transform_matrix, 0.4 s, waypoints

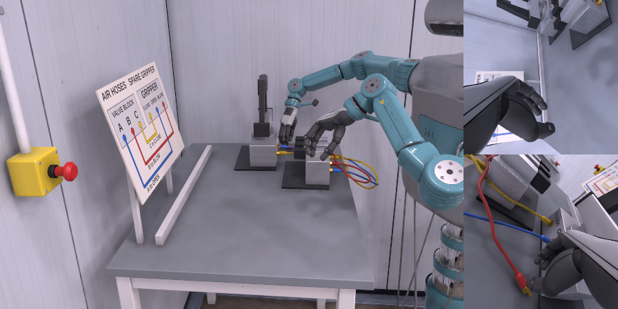R 327 -625 929, 2 -5 -100, 74 67 -2, 26, tips 15 26 124, 21 67 125, 4 67 125. L 482 -41 1103, 53 21 -82, -36 93 0, 26, tips 15 -26 125, 21 -68 125, 4 -67 125. Base. Camera 963 923 1520, -23 -90 -36, -96 26 -5
right matrix: -0.672 0.741 0.022 0.327 0.739 0.672 -0.054 -0.625 -0.054 -0.020 -0.998 0.929; gripper: 0.026; thumb: 0.015 0.026 0.124; index: 0.021 0.067 0.125; middle: 0.004 0.067 0.125
left matrix: -0.766 -0.358 0.534 0.482 -0.291 0.934 0.208 -0.041 -0.573 0.003 -0.820 1.103; gripper: 0.026; thumb: 0.015 -0.026 0.125; index: 0.021 -0.068 0.125; middle: 0.004 -0.067 0.125
base: 0.000 0.000 0.000

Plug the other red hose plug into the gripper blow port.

right matrix: -0.431 0.902 -0.001 0.319 0.901 0.431 -0.057 -0.628 -0.051 -0.026 -0.998 0.913
left matrix: -0.766 -0.358 0.534 0.482 -0.291 0.934 0.208 -0.041 -0.573 0.003 -0.819 1.103; thumb: 0.015 -0.027 0.124; index: 0.021 -0.067 0.125
